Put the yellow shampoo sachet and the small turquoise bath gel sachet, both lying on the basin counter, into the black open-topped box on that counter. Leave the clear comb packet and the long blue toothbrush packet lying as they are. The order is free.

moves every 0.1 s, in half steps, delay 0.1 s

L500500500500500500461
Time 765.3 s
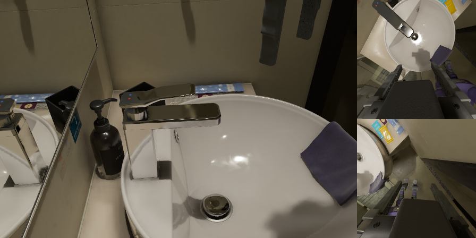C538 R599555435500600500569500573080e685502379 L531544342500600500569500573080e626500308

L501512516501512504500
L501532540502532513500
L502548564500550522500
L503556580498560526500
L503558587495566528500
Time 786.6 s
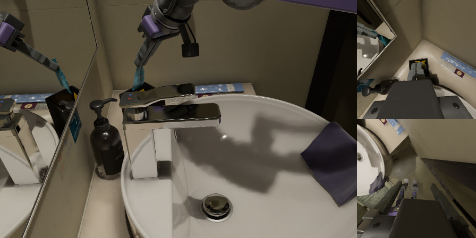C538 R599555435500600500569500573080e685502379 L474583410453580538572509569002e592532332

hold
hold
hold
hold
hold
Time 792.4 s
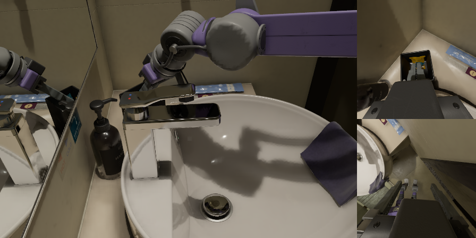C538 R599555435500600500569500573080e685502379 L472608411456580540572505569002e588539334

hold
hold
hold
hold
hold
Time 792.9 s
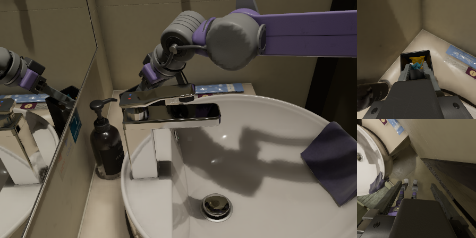C538 R599555435500600500569500573080e685502379 L472608411456580540572505569034e588539334

L504462499
L512426497
L529412493
L544416487
L561428483
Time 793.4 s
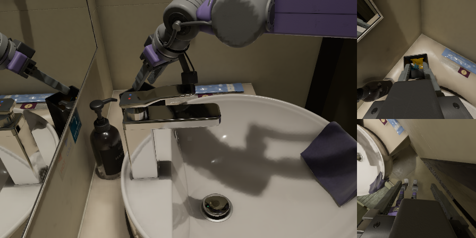C538 R599555435500600500569500573080e685502379 L475595410456580540572505569034e591532332

L573444480
L570464479
L557480484
L533492492
hold
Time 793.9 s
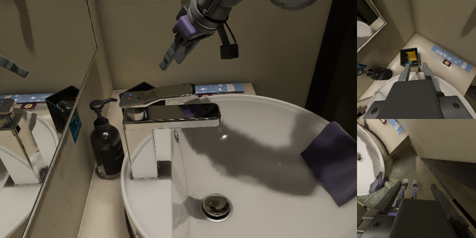C538 R599555435500600500569500573080e685502379 L492582405455580540572506569034e607514325

hold
hold
hold
hold
hold
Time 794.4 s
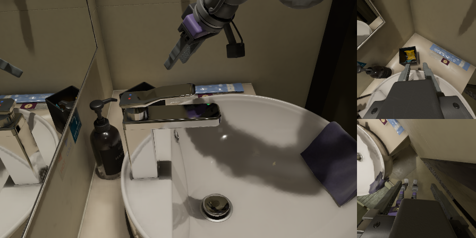C538 R599555435500600500569500573080e685502379 L494581405456580540572505569034e608514325

hold
hold
hold
hold
hold
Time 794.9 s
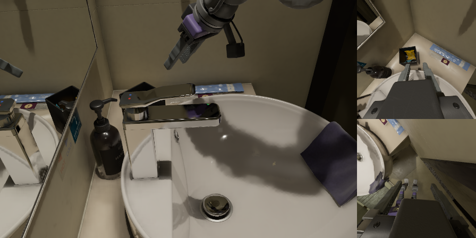C538 R599555435500600500569500573080e685502379 L494581405456580540572505569034e608514325

done
